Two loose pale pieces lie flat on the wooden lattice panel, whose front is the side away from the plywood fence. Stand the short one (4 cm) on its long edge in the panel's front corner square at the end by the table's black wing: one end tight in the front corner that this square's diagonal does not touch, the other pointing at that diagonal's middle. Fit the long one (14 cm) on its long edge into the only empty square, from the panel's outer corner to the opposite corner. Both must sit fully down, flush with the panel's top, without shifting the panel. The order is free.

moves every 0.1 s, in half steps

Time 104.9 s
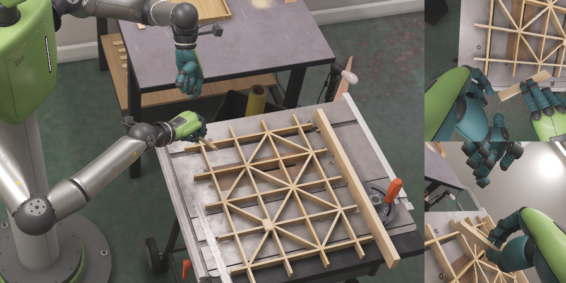C551 R528872554549586514555457571002t515538624i524555625m507555625r490543556l478542550e435840468 L516855577474544414452417472019t517477606i517429607m506457574r490460566l479461559e488864674

R565552533475486525500 L506480533
R565554533477486524500 L502492512
R561554533477486524500 L501498502
R555552532477486524500
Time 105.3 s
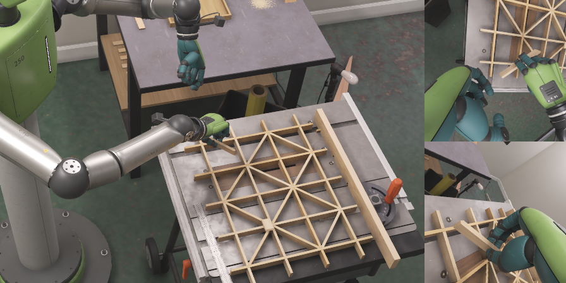C551 R542885561531595502552481583002t515538624i524555625m507555625r490543556l478542550e452830486 L517853581474544414452417472019t517477606i517429607m506457574r490460566l479461559e487861677

R542546527479488520500
R531538520483490516500
R520532512490494510500
R513530507496498505500
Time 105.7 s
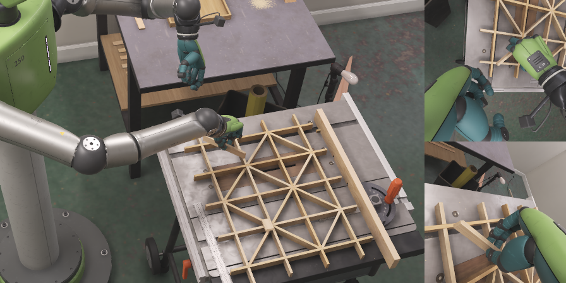C551 R549894566519598492547498588002t515538624i524555625m507555625r490543556l478542550e459834505 L517853581474544414452417472019t517477606i517429607m506457574r490460566l479461559e487861677

R506522503
R501510502
hold
hold
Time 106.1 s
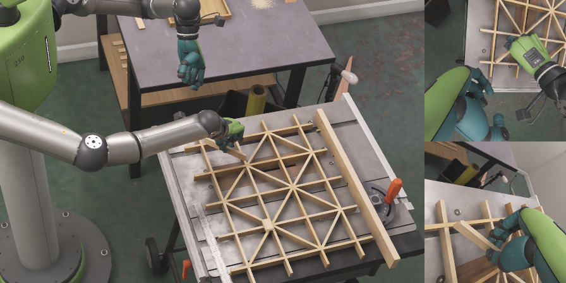C551 R549897566518598491547499588002t515538624i524555625m507555625r490543556l478542550e460836508 L517853581474544414452417472019t517477606i517429607m506457574r490460566l479461559e487861677

hold
R502504499
R502508499500498500500
R502510499502498499500
